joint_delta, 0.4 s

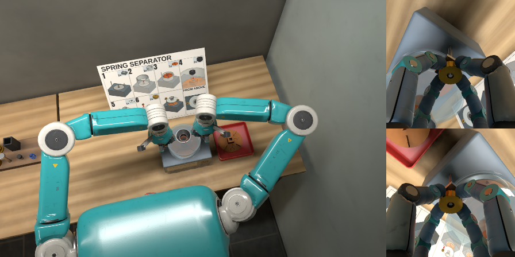R joints 96 75 -73 128 -72 88 163, 361 -240 162, 0 1 -100, 1 100 1, 21, tips 0 -17 123, 17 0 122, 0 17 122, -17 0 123. L joints 123 18 -90 87 -60 75 167, 360 -79 161, 0 1 -100, 19 98 1, 20, tips 0 16 123, 17 0 122, 0 -17 122, -17 0 122. Torso joints 353. Base. Camera -77 -110 1246, 39 -8 -92, -21 -98 -1

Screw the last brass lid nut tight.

R501500501500502501498511t500494500i506500500m500506500r495500501 L500501500502499499501485t500480489i473497483m502531477r528497481 B500500500
